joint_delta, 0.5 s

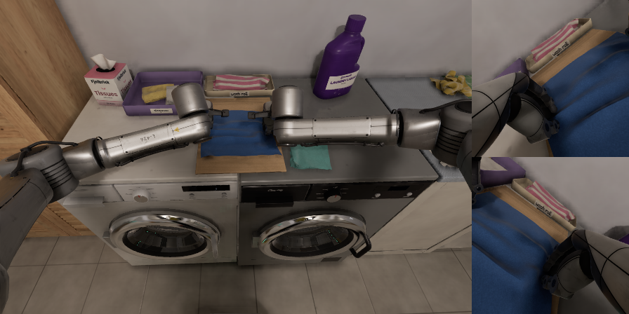R joints 69 45 -85 102 33 -66 89, 717 -109 21, 6 0 -100, 100 0 6, 7, tips 17 41 132, 24 64 135, 6 65 135, -11 64 132. L joints 55 36 -62 98 27 -76 71, 723 96 21, 5 0 -100, -100 0 -5, 13, tips 17 -39 132, 24 -67 134, 6 -68 135, -11 -66 131. Torso joints 707. Base. Head 0 49. Camera 131 0 553, 66 0 -75, 0 -100 0

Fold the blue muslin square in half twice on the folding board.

R492500499500482502507493t501513495i499491497m500494498r500497500 L496499498500492503503487t502485496i500509497m500506498r500503500 B500500500
